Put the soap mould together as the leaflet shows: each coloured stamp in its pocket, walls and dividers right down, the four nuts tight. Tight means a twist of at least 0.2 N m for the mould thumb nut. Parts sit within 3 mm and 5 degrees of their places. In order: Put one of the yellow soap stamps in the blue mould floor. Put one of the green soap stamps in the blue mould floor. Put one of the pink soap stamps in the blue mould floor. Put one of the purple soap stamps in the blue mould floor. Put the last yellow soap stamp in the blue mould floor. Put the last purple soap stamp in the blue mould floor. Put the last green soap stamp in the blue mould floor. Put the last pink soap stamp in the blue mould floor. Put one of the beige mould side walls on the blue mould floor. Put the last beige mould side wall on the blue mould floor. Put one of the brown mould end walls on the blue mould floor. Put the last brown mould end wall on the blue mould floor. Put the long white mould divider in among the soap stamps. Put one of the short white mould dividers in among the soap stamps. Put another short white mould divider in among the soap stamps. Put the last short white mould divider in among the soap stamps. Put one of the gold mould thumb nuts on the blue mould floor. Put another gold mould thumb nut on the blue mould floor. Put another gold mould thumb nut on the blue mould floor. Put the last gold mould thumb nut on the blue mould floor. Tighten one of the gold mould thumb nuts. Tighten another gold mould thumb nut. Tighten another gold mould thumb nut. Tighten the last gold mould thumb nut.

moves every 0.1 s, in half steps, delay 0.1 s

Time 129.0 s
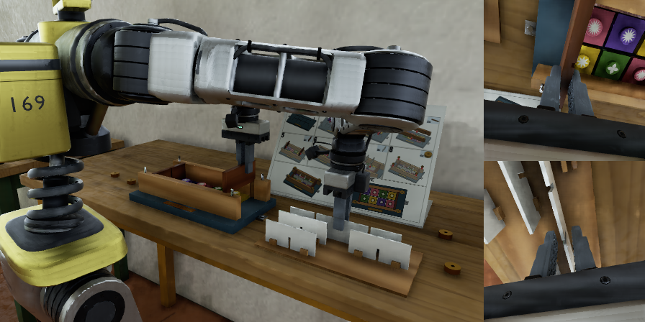C517 R554589422500600500558500582020e543512354 L505573466500600500418500558011e447502507

R500500500500498500480
hold
hold
hold
R500496500
R500484500
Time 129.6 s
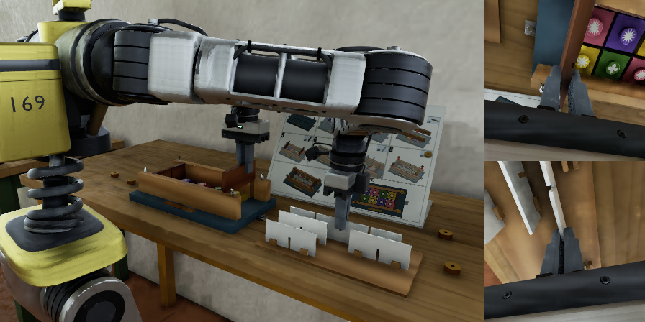C517 R554589422500600500557500582003e543512354 L505573466500600500418500558011e447502507

R500468500
R500462500
R500464500
R500478500
R500492500
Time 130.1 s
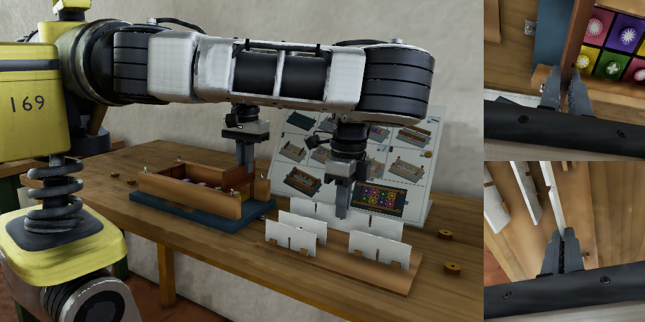C517 R554581422500600500557500582003e543509353 L505573466500600500418500558011e447502507

hold
hold
L500516500
L502532501
L502544501
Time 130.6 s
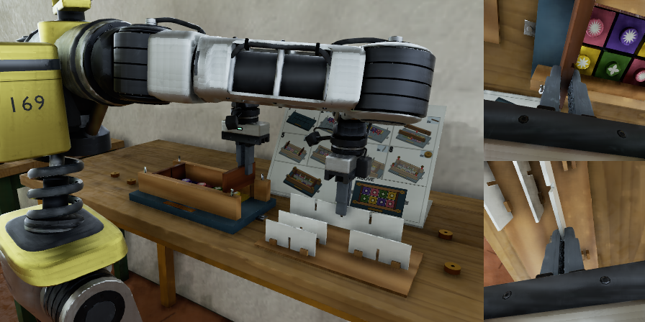C517 R554581422500600500557500582003e543509353 L505575466500600500418500558011e447503507

L500544500
L500538500
L501526498e507508494
Re501494503 L500514500
L500504500500500500517
